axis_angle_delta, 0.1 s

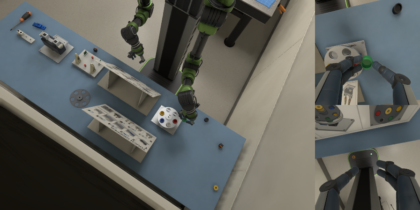R 286 -102 91, 0 0 -100, -9 -100 0, 41, tips 0 -29 146, 12 29 146, -12 29 146. L 492 400 143, 0 1 -100, 28 96 1, 22, tips 0 20 145, 12 -20 147, -12 -19 147. Base. Camera 946 327 1328, -34 -9 -93, -53 84 11

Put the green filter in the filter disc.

right position: 0.0 0.0 0.0; rotation: -1.00 -0.04 -0.07 0.1; gripper: 4.1; thumb: 0.0 -0.1 -0.1; index: 0.0 -0.1 0.0; middle: 0.0 -0.1 0.0
left position: 0.0 0.0 0.0; gripper: 0.7; thumb: 0.0 -0.6 -0.2; index: 0.0 0.5 -0.1; middle: 0.0 0.5 -0.2
base: -0.8 -5.1 0.0
